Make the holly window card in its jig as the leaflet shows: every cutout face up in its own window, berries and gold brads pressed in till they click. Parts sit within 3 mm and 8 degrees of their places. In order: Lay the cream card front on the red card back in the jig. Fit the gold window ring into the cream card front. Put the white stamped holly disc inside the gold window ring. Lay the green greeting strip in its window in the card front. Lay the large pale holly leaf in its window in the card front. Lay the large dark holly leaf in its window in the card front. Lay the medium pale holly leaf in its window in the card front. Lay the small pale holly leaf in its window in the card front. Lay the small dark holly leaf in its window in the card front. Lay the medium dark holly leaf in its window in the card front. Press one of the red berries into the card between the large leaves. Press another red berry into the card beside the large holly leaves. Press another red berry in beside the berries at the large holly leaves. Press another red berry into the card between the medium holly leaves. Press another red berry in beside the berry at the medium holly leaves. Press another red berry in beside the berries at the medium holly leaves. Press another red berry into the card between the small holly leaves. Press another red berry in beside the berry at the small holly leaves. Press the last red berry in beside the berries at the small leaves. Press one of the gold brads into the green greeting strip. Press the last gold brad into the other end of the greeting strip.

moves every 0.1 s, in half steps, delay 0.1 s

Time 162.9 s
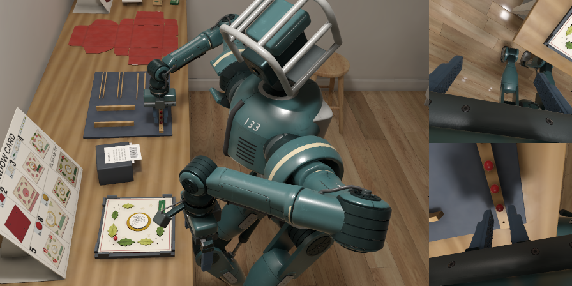C541 R464764586500600501599500511023e526686623 L501710406500600499467501594110e567643371

R500506500
hold
hold
hold
R500500500500500500477
hold
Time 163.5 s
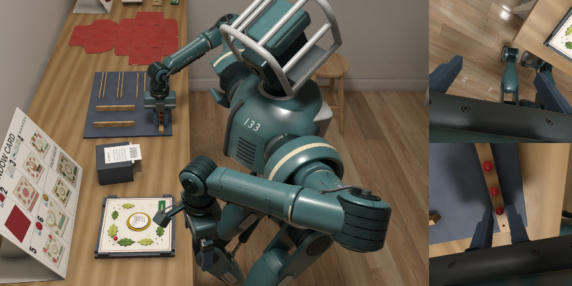C541 R464766586500600501599500511023e525686622 L501710406500600499467501594110e567643371

hold
hold
hold
hold
R500494500
R500486500
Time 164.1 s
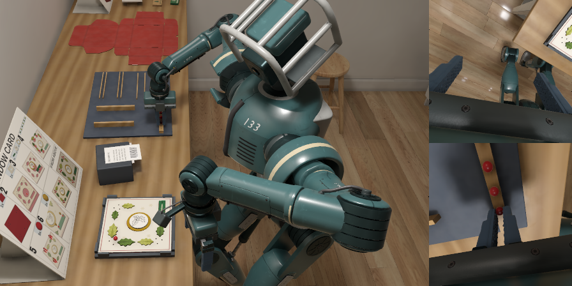C541 R464766586500600501599500511010e525686622 L501710406500600499467501594110e567643371

R497464493
R494438481500502500500e504508501
R485428458500506500500e483514500
R476434430500512500500
R464454400501516498500
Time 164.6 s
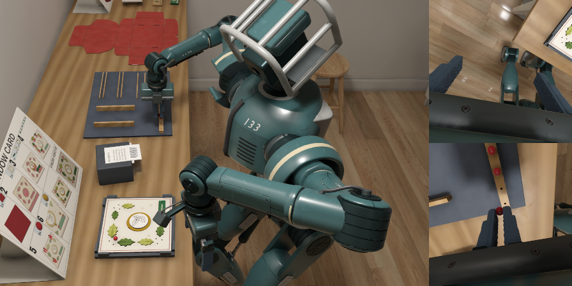C541 R462752580499600501600500507010e525688622 L501709406500600499467501594110e567644371

R457480376499520497500
R455494360500522500500
R459500355499524502500
R459500351499526502500
R461498352497524501500
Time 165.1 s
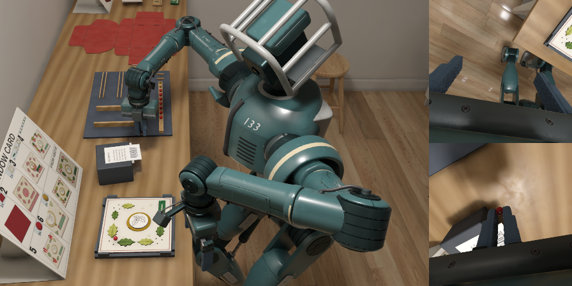C541 R451748544500600501599500488010e489685613 L501710406500600499467501594110e567643371

R467498351497524501500
R469500350499524502500e395494374
R472500347499524502500e409494364
R473500348499524502500e428496361 Le501506498
R478500349497526501500e445502358
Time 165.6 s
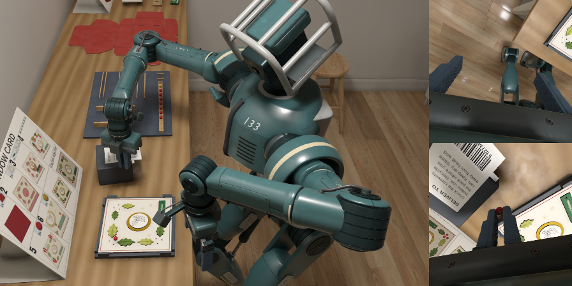C541 R444748504501600500594499466010e457684581 L501710406500600499467501594110e567643371

R481500348499526502500e462504357
R485504349499524502500e478506352
R487512353499522502500e492510356
R489524368497520501500
R491538397496516502500
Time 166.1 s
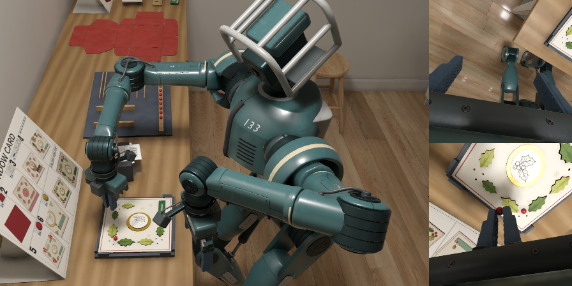C541 R440750464502600500585499447010e448685542 L501710406500600499467501594110e567644371

R493552432498512503500
R493552464
R496548485
R495538497
R497524501
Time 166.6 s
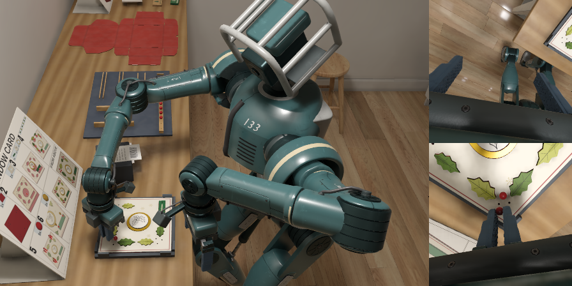C541 R440762450501600499581499441010e451692524 L501710406500600499467501594110e567644371

R499514502
R499506502
hold
hold
R499502502500502500500
R499504502
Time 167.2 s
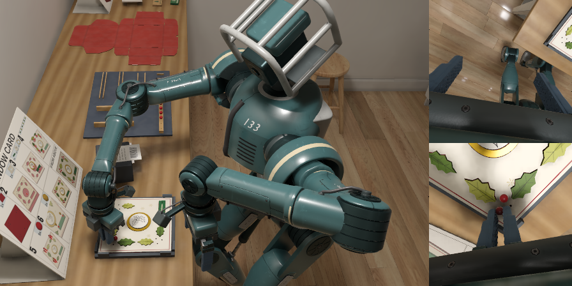C541 R440765450501600499581499441010e452694524 L501710406500600499467501594110e567644371

R500506500
R500508500
R500512500
R500514500
R500506500
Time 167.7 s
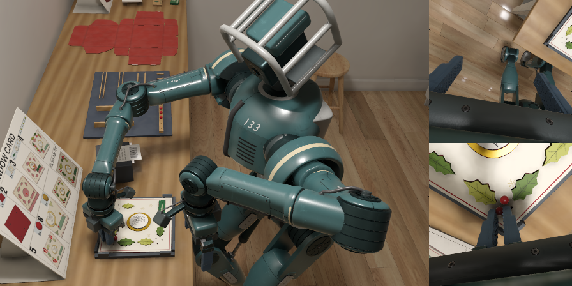C541 R440767451501600499580499440010e452695524 L501710406500600499467501594110e567644371

R500502500
hold
hold
R500502500500500500515
R500502500500500500513
hold
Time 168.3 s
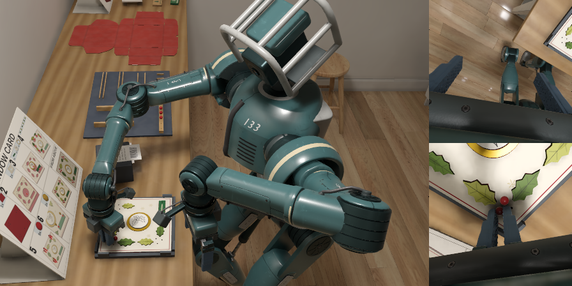C541 R440767451501600499580499440013e452695524 L501710406500600499467501594110e567644371

hold
R500498500
R500492500
R499480504
R501454516500498500500
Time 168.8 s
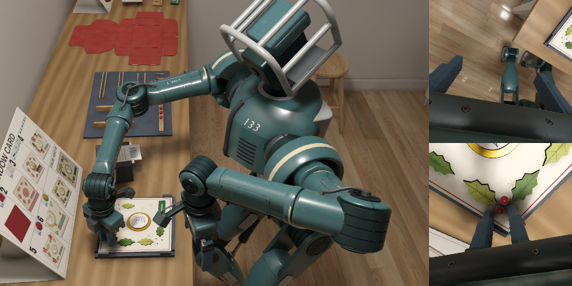C541 R440766451501600499580499440023e452695524 L501710406500600499467501594110e567644371

R503430534500496500500
R506424565500492500500
R509434593501486498500
R511460622501482498500
R514482638501480498500
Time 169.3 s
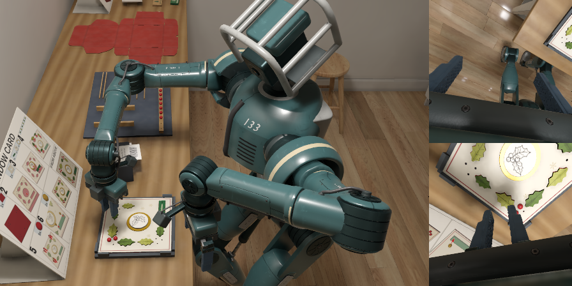C541 R441749467500600499585499447023e449686539 L501710406500600499467501594110e567644371

R517496648501478498500
R519500649501476498500
R520502647501478498500e548496638
R523502647504478498500e563494634
R524502648504478498500e579496629
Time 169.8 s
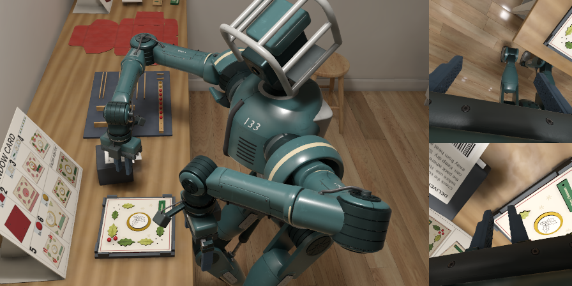C541 R445748506500600499594500465023e455684577 L501709406500600499467501594110e567644371

R527504647501478498500
R527502647501476498500
R529504649501476498500
R530502644501478498500
R533500646501478498500
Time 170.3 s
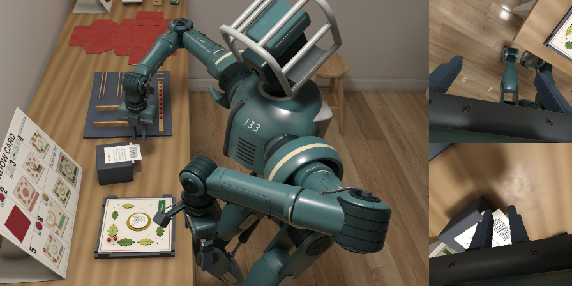C541 R452748545500600500599500485023e483685609 L501710406500600499467501594110e567644371

R534500648503478499500
R535504643502478501500
R532514629500480500500e624510517 Le500498500
R529526617501482498500e600510506
R522542588503486499500
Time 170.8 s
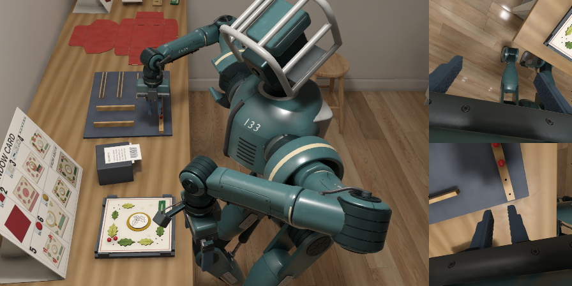C541 R461750582500600501600500505023e521687622 L501710406500600499467501594110e567644371

R516550557503490499500
R507550529
R501546513
R501538503
R500528500
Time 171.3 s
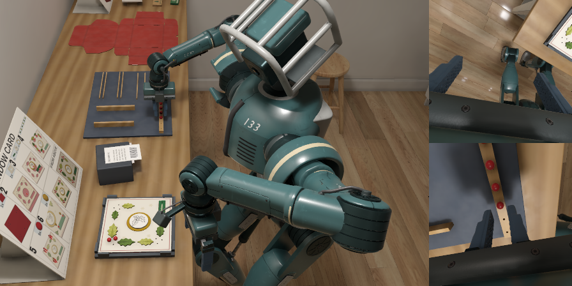C541 R463762594500600502599500511023e530687622 L501710406500600499467501594110e567644371

R500516500
R500508500
Re503508499
hold
hold
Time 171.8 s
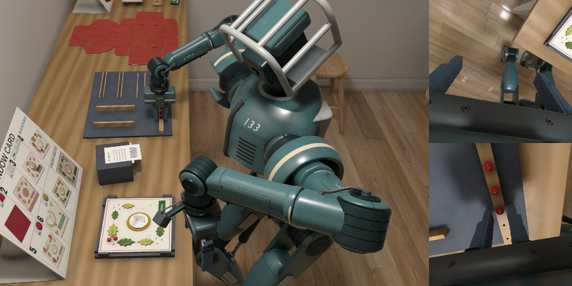C541 R463765593500600502599500511023e529687622 L501710406500600499467501594110e567644371

hold
R500500500500500500477
hold
hold
hold
R500498500
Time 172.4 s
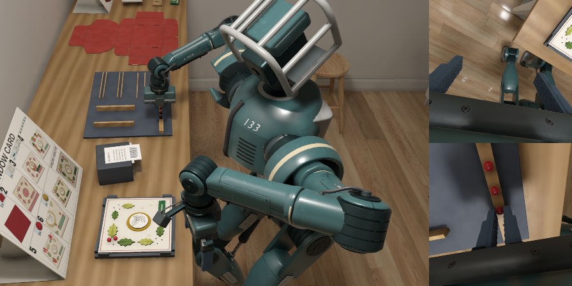C541 R464765594500600502599500511011e529688622 L501710406500600499467501594110e567644371

R500490500
R499480497
R498454489
R493432475500498500500
R486430449500496500500
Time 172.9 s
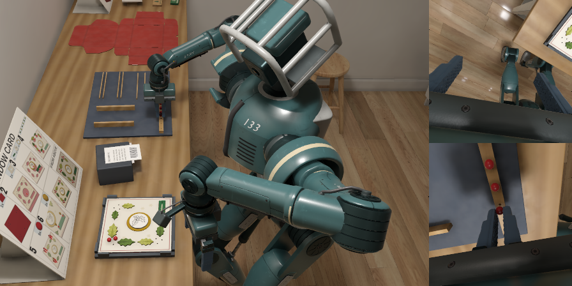C541 R463760593500600502599500511010e530687622 L501710406500600499467501594110e567644371

R478444419498494499500
R471468390499494497500
R469486369501492498500
R468496359500490500500
R469500355499490502500
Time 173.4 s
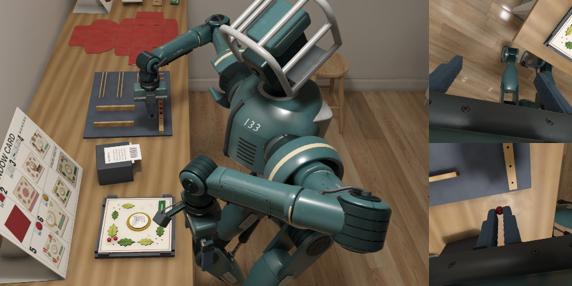C541 R457748569500600502599499516010e510686621 L501710406500600499467501594110e567644371

R472500354497492501500e351492431
R473500353498492499500e357486411 Le500496500
R473500353500492500500e367484394
R476500355499492502500
R478498352497490501500
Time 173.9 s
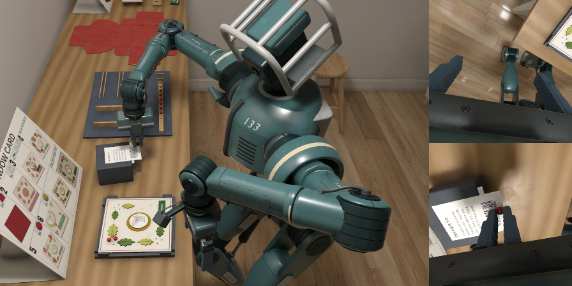C541 R450748530501600502597499524010e472684600 L501710406500600499467501594110e567644371

R480500353497490501500
R484500351499492502500
R486500352499492502500
R487498350497490501500e466498355
R487502353497490501500
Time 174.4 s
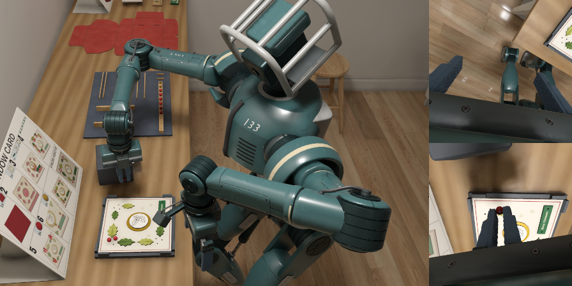C541 R446748489501600501595499532010e451684564 L501710406500600499467501594110e567644371

R489508357497492501500
R493520366497492501500
R493534393499494502500
R496546422499494502500
R496552456
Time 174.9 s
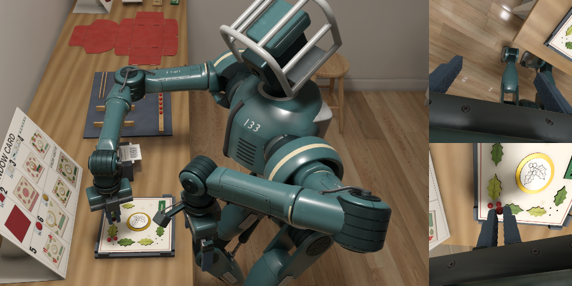C541 R445753452502600501592498539010e451689524 L501710406500600499467501594110e567644371

R494550481
R493540495
R497528501
R499516502
R499510502
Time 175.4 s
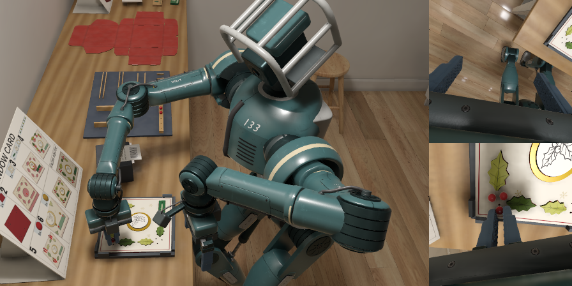C541 R444763447501600500592499540010e452693521 L501710406500600499467501594110e567644371

hold
hold
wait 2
R500502500
R500506500
R500510500
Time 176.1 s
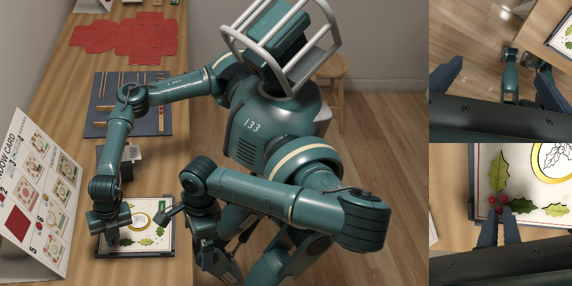C541 R444765448501600500592499540010e453694521 L501710406500600499467501594110e567644371

R500512500
R500512500
R500506500
R500502500
hold
hold
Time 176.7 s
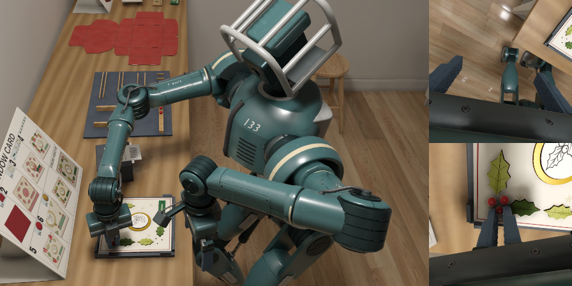C541 R444766447501600500592499540010e453695521 L501710406500600499467501594110e567644371

R500502500500500500515
R500502500500500500513
hold
R500500500
R500498500
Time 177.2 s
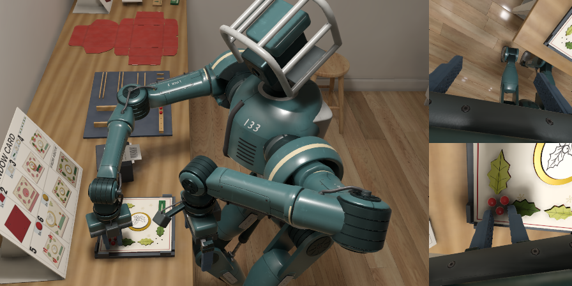C541 R444767447501600500592499540023e453695521 L501710406500600499467501594110e567644371

R499490502
R499476504
R502450518
R503428538500502500500
R506426572500504500500
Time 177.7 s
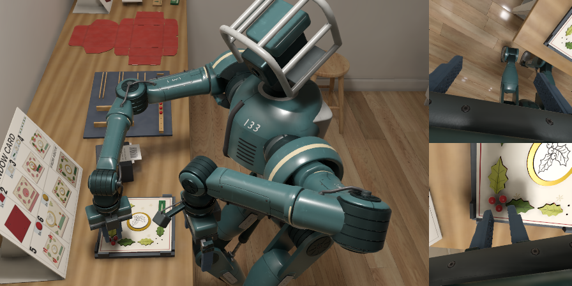C541 R444759450501600500592499540023e452692523 L501710406500600499467501594110e567644371

R508438605500506500500
R510464633501508498500
R513488647501508498500
R514500656501510498500
R517502659501510498500e537490651
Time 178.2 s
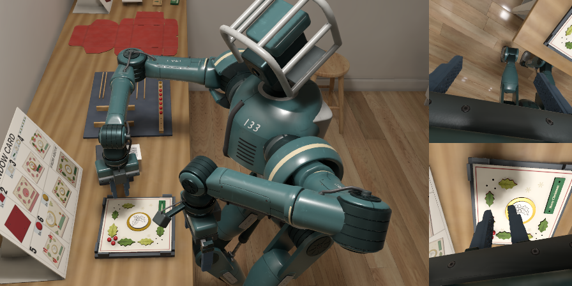C541 R446748482500600500594500534023e449684553 L501710406500600499467501594110e567644371

R518502658501508498500
R519502656501508498500
R520502657503510499500
R520502657503510499500
R522502656501508498500
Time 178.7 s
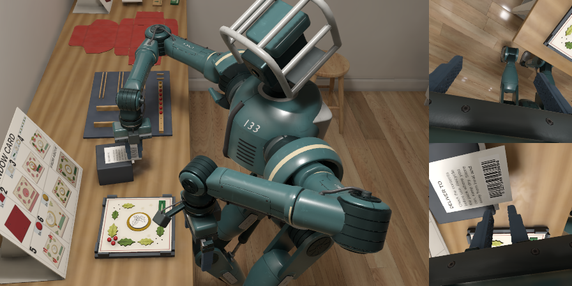C541 R451748528499600500597501525023e471685600 L501710406500600499467501594110e567644371

R523502654501508498500e638506602
R523502654501508498500
R523502657503508499500
R525504658503510499500
R524504652502510501500e643514525
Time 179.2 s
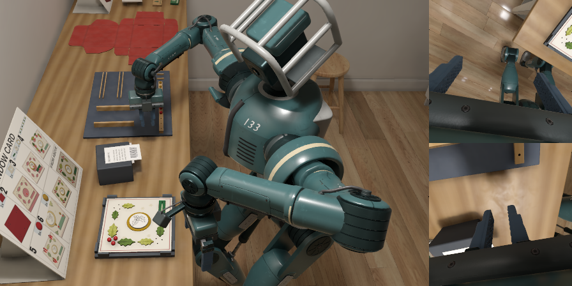C541 R456748565500600501598500518023e503686619 L501710406500600499467501594110e567644371

R524510648500508500500e621512511
R524520631501506498500e595506503
R519536603503506499500e560500498
R513548572e534502497
R508554542502502501500
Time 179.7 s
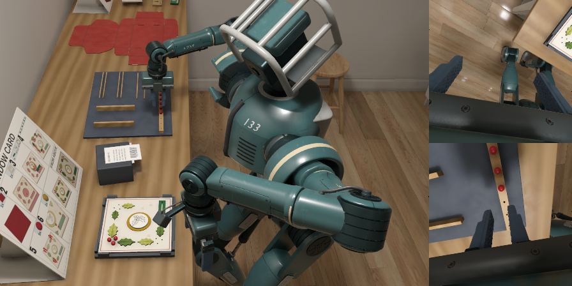C541 R462753598500600501599500512023e532688622 L501710406500600499467501594110e567644371

R502552518
R499542504
R499530502
R500518500
hold
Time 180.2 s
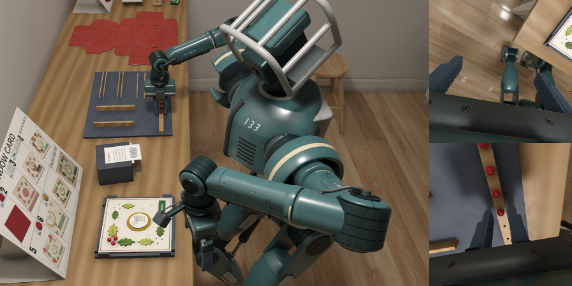C541 R463764602499600502599501511023e532688622 L501710406500600499467501594110e567644371

R500502500
hold
hold
R500502500500502500500
hold
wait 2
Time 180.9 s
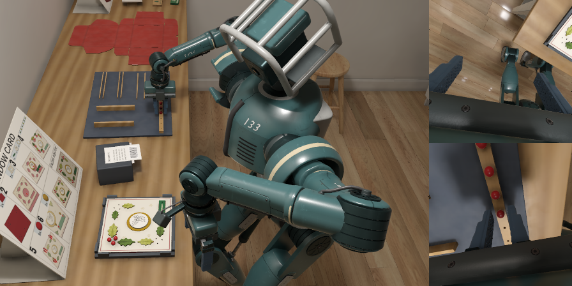C541 R463765602499600502599501510023e532688622 L501710406500600499467501594110e567644371

R501500498500500500477
hold
R500500500
hold
hold
hold
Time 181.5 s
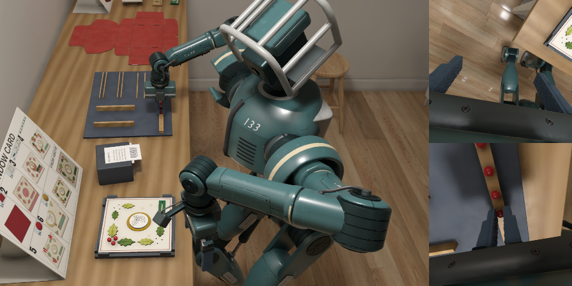C541 R463765602499600502599501510010e532688622 L501710406500600499467501594110e567644371

R500496500
R500486500
R499466494e504508498
R495440482501498498500
R490428459500494500500
R483436430498488499500
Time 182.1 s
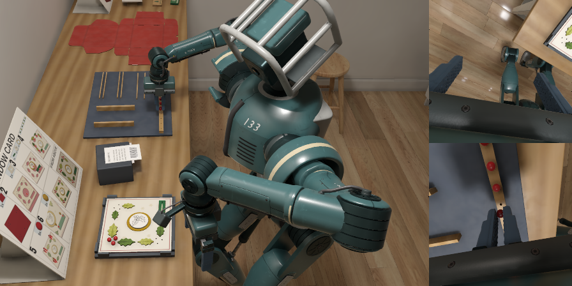C541 R462758601499600502599501511010e533689622 L501710406500600499467501594110e567644371

R474456400498484499500
R471480373499480497500e400502497
R473494355501476498500
R477498353500476500500
R484500351497476501500
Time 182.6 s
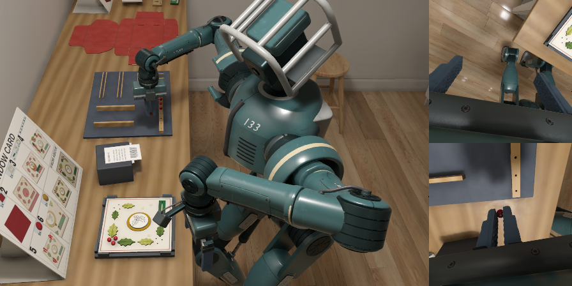C541 R456748572500600502597499526010e512688621 L501710406500600499467501594110e567644371

R488500351497476501500
R496500351498476499500
R500500352498476499500
R504498352499476502500e379490390
R512500353499476502500e391486379
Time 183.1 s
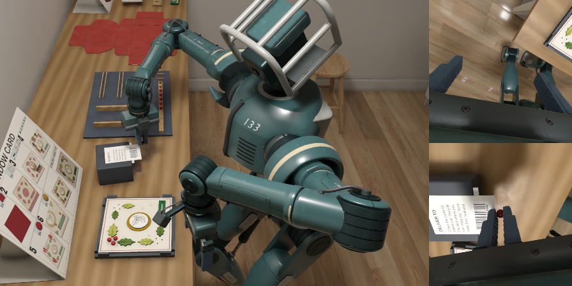C541 R454748529500600501587499549010e469684598 L501710406500600499467501594110e567643371

R517500352497476501500e407490368
R523500353497476501500e424498363
R529500352497476501500e440500354
R535502354497476501500e458504350
R539504355497476501500e474506351
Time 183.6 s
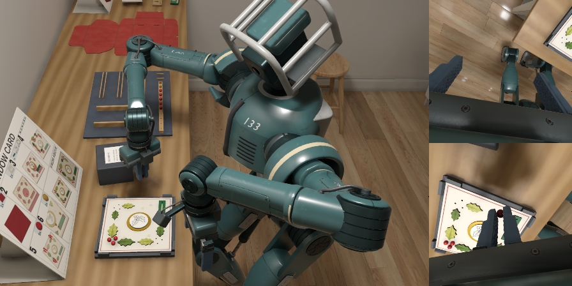C541 R461748489500600500574500567010e450683559 L501710406500600499467501594110e567643371

R543510360497476501500
R541524380499480502500
R535540407499484502500
R524550437498490499500
R511552466498494499500
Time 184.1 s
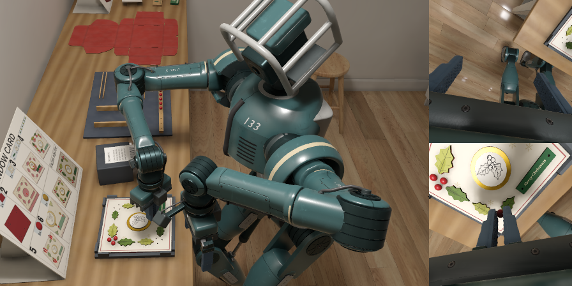C541 R471753459499600500562500579010e450687531 L501710406500600499467501594110e567643371

R502546487
R499536497
R498524499
R499514502
hold
